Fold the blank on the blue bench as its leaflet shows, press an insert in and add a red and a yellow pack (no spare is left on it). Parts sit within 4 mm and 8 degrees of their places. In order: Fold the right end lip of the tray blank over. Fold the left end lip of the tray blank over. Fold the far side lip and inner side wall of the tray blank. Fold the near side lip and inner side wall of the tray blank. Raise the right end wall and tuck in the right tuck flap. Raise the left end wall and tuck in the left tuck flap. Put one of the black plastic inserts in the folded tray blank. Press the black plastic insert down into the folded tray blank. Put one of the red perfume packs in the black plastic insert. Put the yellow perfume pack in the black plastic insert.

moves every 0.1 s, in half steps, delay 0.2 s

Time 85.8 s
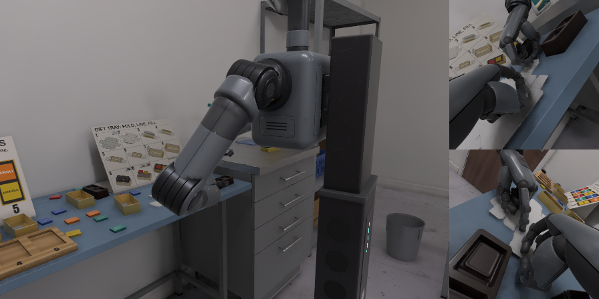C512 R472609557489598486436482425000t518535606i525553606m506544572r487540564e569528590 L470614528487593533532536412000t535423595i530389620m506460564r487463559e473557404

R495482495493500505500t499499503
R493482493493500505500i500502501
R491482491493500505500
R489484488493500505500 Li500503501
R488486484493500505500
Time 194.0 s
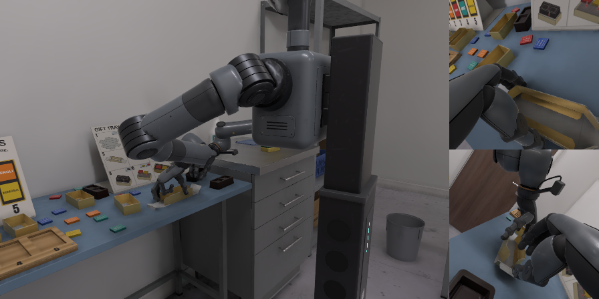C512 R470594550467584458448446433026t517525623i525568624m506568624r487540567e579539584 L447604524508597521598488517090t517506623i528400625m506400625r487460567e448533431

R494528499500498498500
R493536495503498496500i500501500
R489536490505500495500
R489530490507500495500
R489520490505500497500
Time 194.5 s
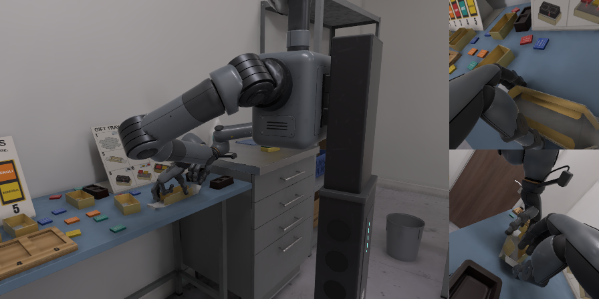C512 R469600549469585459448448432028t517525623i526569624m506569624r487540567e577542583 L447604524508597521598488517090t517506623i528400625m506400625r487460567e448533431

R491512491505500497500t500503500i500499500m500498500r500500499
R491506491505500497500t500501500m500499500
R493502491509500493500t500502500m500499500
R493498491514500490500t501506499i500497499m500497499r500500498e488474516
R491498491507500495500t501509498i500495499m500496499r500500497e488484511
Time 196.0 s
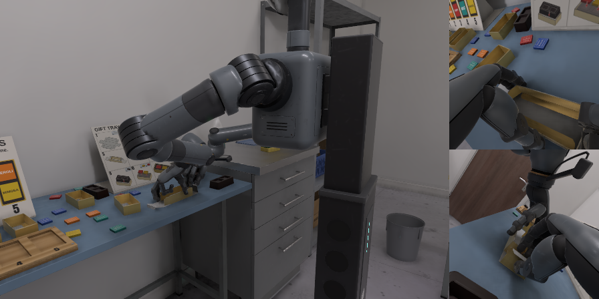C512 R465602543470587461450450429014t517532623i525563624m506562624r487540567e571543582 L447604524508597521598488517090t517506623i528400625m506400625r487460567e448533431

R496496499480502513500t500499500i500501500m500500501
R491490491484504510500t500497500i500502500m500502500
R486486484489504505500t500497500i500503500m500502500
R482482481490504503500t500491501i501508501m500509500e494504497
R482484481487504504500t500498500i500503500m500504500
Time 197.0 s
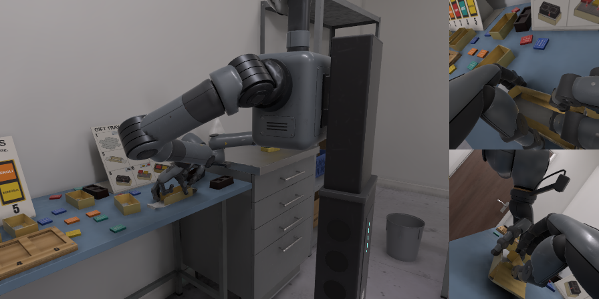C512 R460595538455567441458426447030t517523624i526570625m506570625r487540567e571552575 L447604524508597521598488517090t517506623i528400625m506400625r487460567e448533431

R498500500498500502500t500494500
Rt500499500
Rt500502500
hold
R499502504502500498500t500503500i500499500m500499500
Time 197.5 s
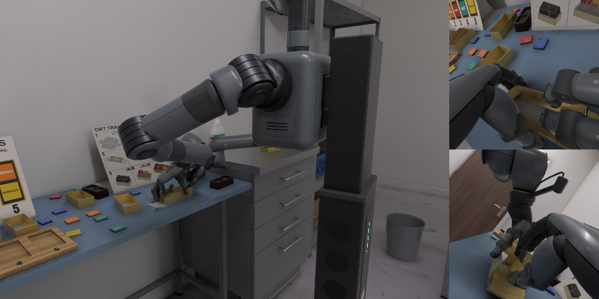C512 R460595537453564439460423450048t517513624i526578625m506578625r487540567e571554572 L447604524508597521598488517090t517506623i528400625m506400625r487460567e448533431

R503504508506500497500t500507500i500497500m500497500r500500499
R507502511509500493500t500504500i500496500r500500501
R510500514511500491500t500504500i500498500r500500499
R510498516516500490500t500501500i500498500m500498500r500500501
R508500513516498486500t500502500m500499500
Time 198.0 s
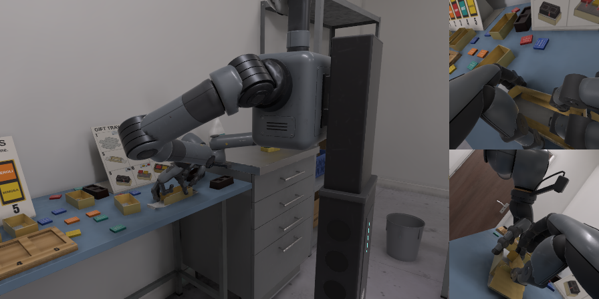C512 R461596539455568442458427447039t517519624i526575625m506575625r487540567e572553574 L447604524508597521598488517090t517506623i528400625m506400625r487460567e448533431

R508504515518500484500t500506499i500497500m500497499r500500499e502464529
R510510516518500486500t500500499i500499500m500499500r500501500e502464527
R512512518516500488500t500503500i500498500m500498500r500500499 Lm500499500
R514514518511498491500t500500501i500498500r500500501
R514516518509498495500t500500501i500499500m500499500
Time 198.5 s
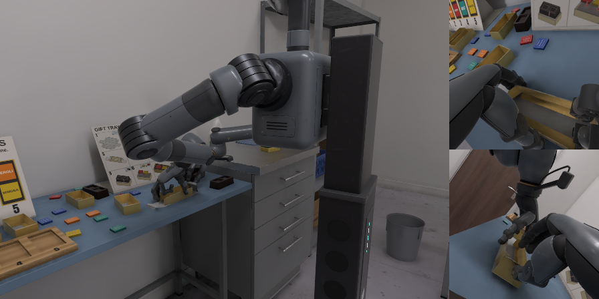C512 R464597543464581454450442436033t517523623i526572625m506573624r487541566e573545581 L447604524508597521598488517090t517506623i528400625m506400625r487460567e448533431

R512514516505500497500t500505499i500497499m500497499r500500499
R507510511503500496500t500501499i500499500m500500501r500499500 Lm500499501
Rt500505499i500498500m500499500r500500499
Rt500499501i500500501m500499501r500500501
R500500500t500501500m500498499
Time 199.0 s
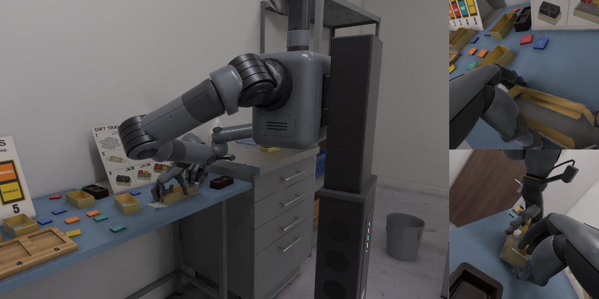C512 R467601547468585458448448433028t517526623i526569624m506571625r487540566e575542583 L447604524508597521598488517090t517506623i528400625m506400624r487460567e448533431

Rt500498500m500499500
hold
Lm500499501
hold
hold
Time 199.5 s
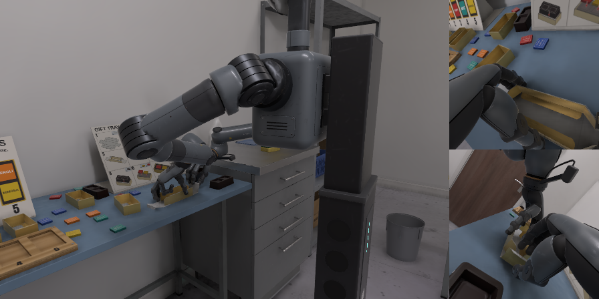C512 R468601547468585458448448433028t517525623i526569625m506569624r487540567e575542583 L447604524508597521598488517090t517506623i528400625m506400624r487460567e448533431

hold
hold
R498508498505500497500i500498499
R499516496511500495500t500504499i500496499m500498499r500500499 Lm500499501
R495518493513498492500t500501500i500497500m500498500r500500499
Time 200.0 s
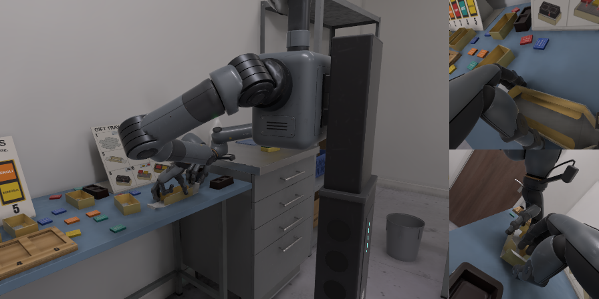C512 R468601547469585459448448432028t517525623i526569625m506569625r487540567e575542583 L447604524508597521598488517090t517506623i528400625m506400624r487460567e448533431

R493514491511498491500i500500501m500499500
R491508489507500495500t500504500i500499500m500498500r500500499
R489504488504500499500t500503501i500498500m500497500r500500501
R491504489500500500500t500501500i500497499m500499500r500500501
R491502491498500502500t501504499i500495499m500497499r500500499
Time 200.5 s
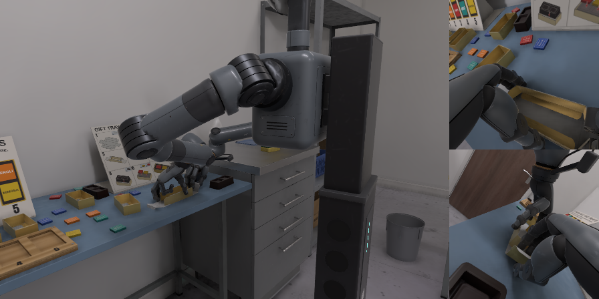C512 R467604546474590466446457428023t517527623i525567625m506567624r487540566e572540584 L447604524508597521598488517090t517506623i528400625m506400625r487460567e448533431

R495502495498500502500t501508498i500494499m500495499r500500497
Rm500495499
Rt500502500i500499500m500498500r500500497
Rt500497501m500501501r500500497
Ri500500501m500501501r500500497
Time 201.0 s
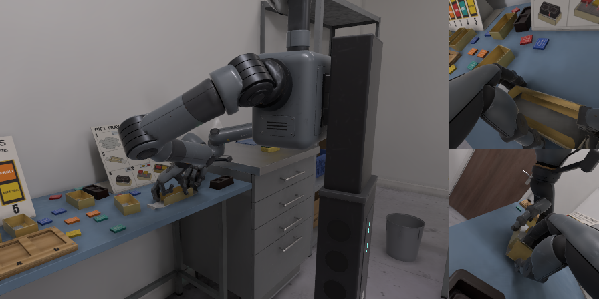C512 R465604544473590466446456428008t518536622i525559624m506561623r487540564e571541583 L447604524508597521598488517090t517506623i528400625m506400625r487460567e448533431

Rt500499500i500503500r500501498
hold
Ri500502500r500501500
Rt500499500m500501500
Ri500501501r500500501
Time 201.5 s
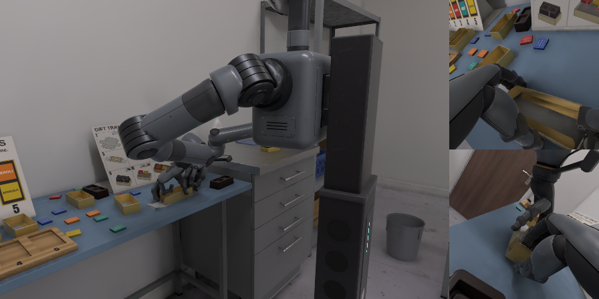C512 R465604544473590465446456428012t518533622i525562624m506562624r487541560e571541583 L447604524508597521598488517090t517506623i528400625m506400625r487460567e448533431

Rt499498501r500500502
Rm500501500r500499502
Rr500499502
Rt500499500 Lm500499500
Ri500496500m500499501r500500502
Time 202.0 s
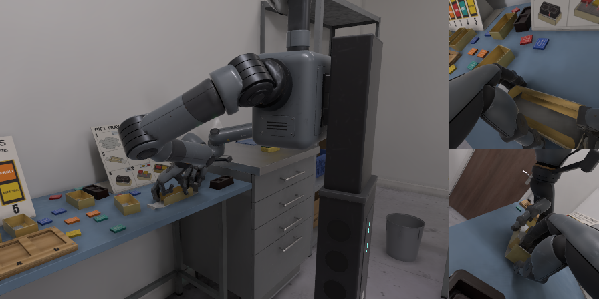C512 R465604544473590465446456428015t517531623i525563625m506563624r487541563e571541583 L447604524508597521598488517090t517506623i528400625m506400625r487460567e448533431

R498504500507498493500t500503499i500495499m500498500r500500501
R496504499518494486500t500504499r500501498
R496504499527494481500r500500497e465458521
R496504497529496478500t501503500i500498500m500499500r500500497 Lm500500501
R496504497527500479500t501504500i500498500r500500497
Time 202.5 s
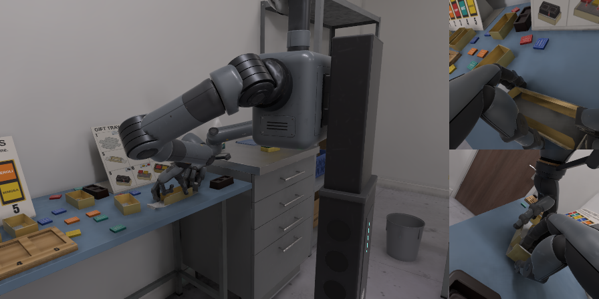C512 R466605544480594472446466423009t517534622i525559624m506560623r487541563e569539584 L447604524508597521598488517090t517506623i528400625m506399624r487460567e448533431

R497502495523506483500m500500501
R497502495520510485500t500504499i500497499m500500501r500501498
R495504495518512484500t500507498i500495499m500499500r500501498
R494504497514508488500t500507498m500499500 Lm500501501
Rr500501498
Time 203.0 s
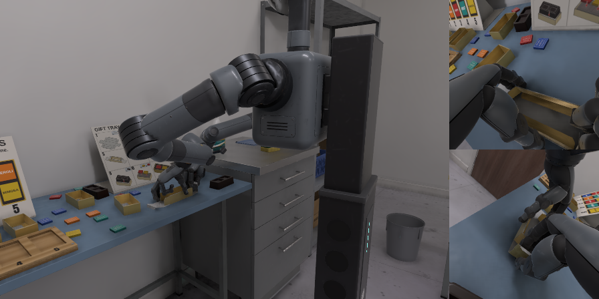C512 R466605544495600494439492421000t518539622i524555623m506555623r487541559e561530588 L447604524508597521598488517090t517506623i528400625m506399624r487460567e448533431

Rt501506498i500497499m500499500
Ri500496499 Lm500502501
hold
hold
Rt501507498
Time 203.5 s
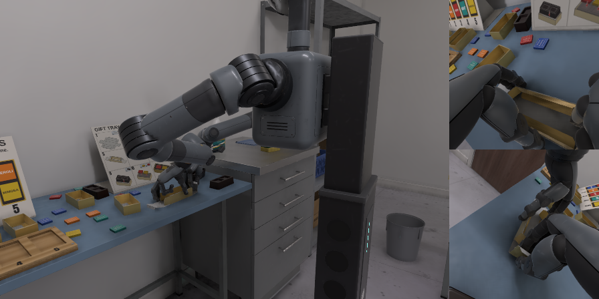C512 R466605544499600498437498422000t517540622i524553624m506553623r486543557e559529588 L447604524508597521598488517090t517506623i528400625m506399624r487460567e448533431

Lm500502501
R496500499503500496500
R494496499503498494500
R492492497505498495500
R493490495507498495500 Lm500503501
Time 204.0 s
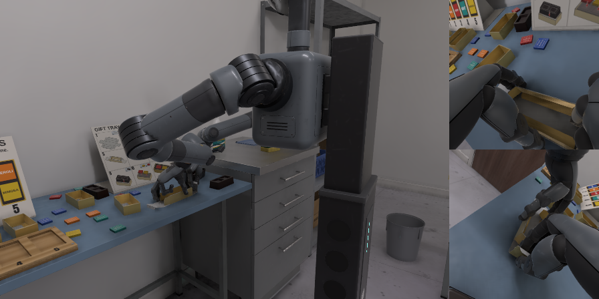C512 R466605544500600499437499422000t517540622i524553624m506553623r486543557e559529588 L447604524508597521598488517090t517506623i528400625m506399624r487460567e448533430

R493490493507500495500
R493490493
R493490493502500498500
R495492495t501505499
R496496497t501507498i500496499m500498499
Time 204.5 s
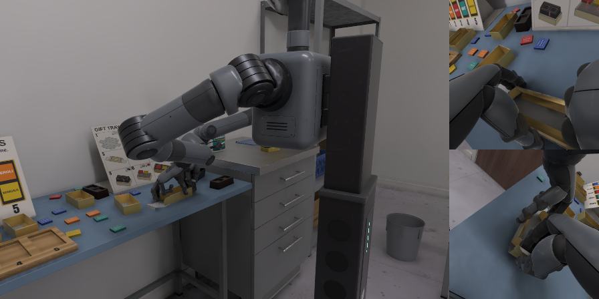C512 R464602543503600503437505422000t517540622i524553624m506554623r486543557e556527588 L447604524508597521598488517090t517506623i528400625m506400624r487460567e448533430

Rt501504499i500498499m500499500
Ri500497499
hold
R498500500498500500500
R496496499495498503500
R494492499491498507500
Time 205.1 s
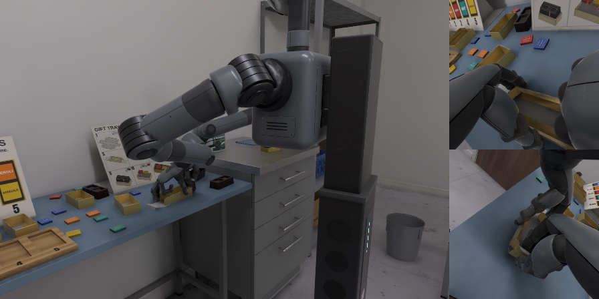C512 R464601543504600504438505422000t517540622i524553624m506554623r486543557e555527588 L447604524508597521598488517090t517506623i528400625m506400624r487460567e448533430

R494492499487500508500
R494492497484500510500
R494494497486500510500
R494496497489500509500
R495496495491500507500
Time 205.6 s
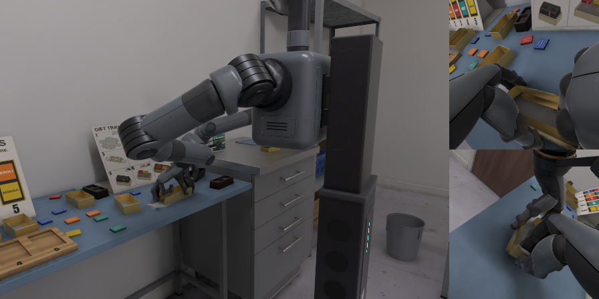C512 R463599542497600495438494421000t517540622i524553624m506554623r486543557e558528588 L447604524508597521598488517090t517506623i528400625m506400624r487460567e448533430

R493496493491500507500
R493498493491500505500
R495500493493500505500
hold
hold
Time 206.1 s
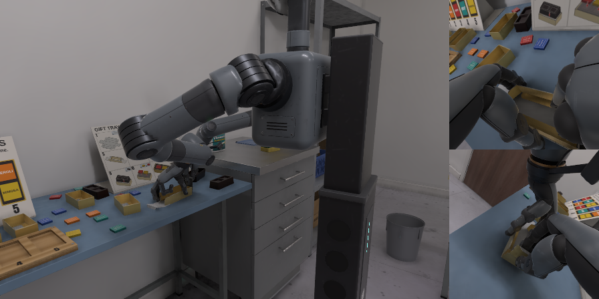C512 R461598540491599486439483423000t517540622i524553624m506554623r486543557e560530588 L447604524508597521598488517090t517506623i528400625m506400625r487460567e448533430

R498500500498500500500 Lm500501501
R498500500493494505500
R498502500490488511500t500503499i500498499
R498502502488486513500t500501500i500499500m500499500
R498502502486486512500t500499500i500501500m500501500
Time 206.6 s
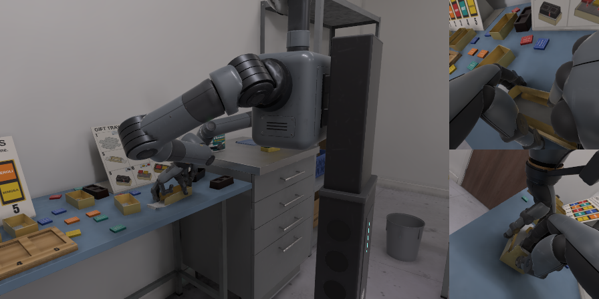C512 R461598539488598482441479422000t517540622i524553624m506554623r486543557e561531587 L447604524508597521598488517090t517506623i528400625m506400625r487460567e448533430

R499504504482492516500i500499500e512522489
R501508504477498517500t500501500i500499500
R501508504473502519500t500500499i500500499m500501500
R499508504471502518500t500498500i500502499m500503500
R498506502469504518500t500493500i501508499m500507500r500499503
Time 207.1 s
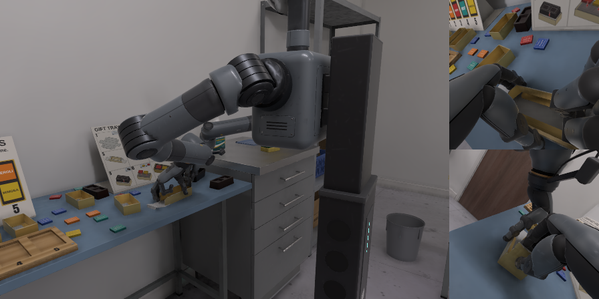C512 R460598539477591467452460422000t517538623i524554625m506555623r486543557e564537585 L447604524508597521598488517090t517506623i528400625m506400625r487460567e448533431

R496504501470506516500m500504501r500499505
R496500499472506514500t500488501i501510501m500508501r500498506
R496494497474504515500t499494501i500504501m500504501r500499505
R494490497476504513500t499491500i501507501m500509500r500499504
R494488497481502509500t500489500i501511500m500512500r500500503
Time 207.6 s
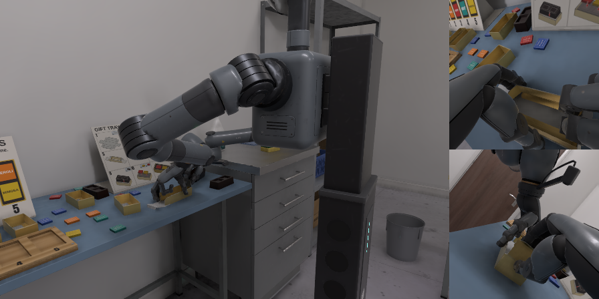C512 R459598539461574446458433438015t517531623i525563624m506561624r487541561e568549577 L447604524508597521598488517090t517506623i528400625m506400625r487460567e448533431

R494492497489500507500t500486499i501512500m500513500r500500502
Rt500487500
Rt500495500r500500501
Rt500502500
Rt500504500
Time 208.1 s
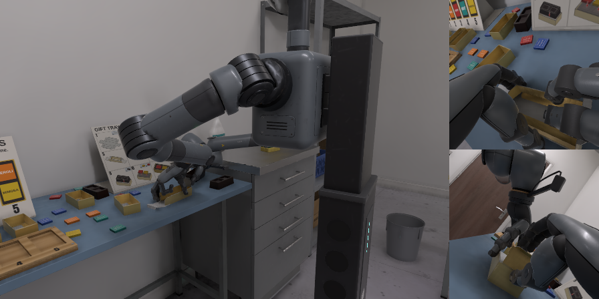C512 R458595538454563437463422449047t517513623i526577624m506577624r487540566e567554572 L447604524508597521598488517090t517506623i528400625m506400625r487460567e448533431

hold
hold
hold
hold
hold
